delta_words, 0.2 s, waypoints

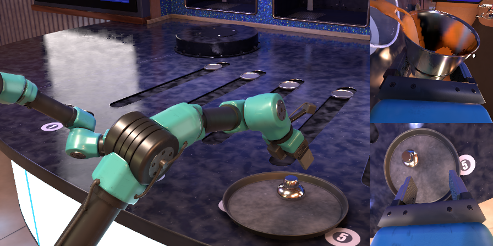R 254 628 1261, 45 82 35, 61 0 -79, 68. L -180 700 1524, 99 3 -15, 0 -99 -15, 79. Camera 823, -2 38 92, 100 5 0

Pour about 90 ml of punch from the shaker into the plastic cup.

R right 0 L right 0 tipaway 0 close 14
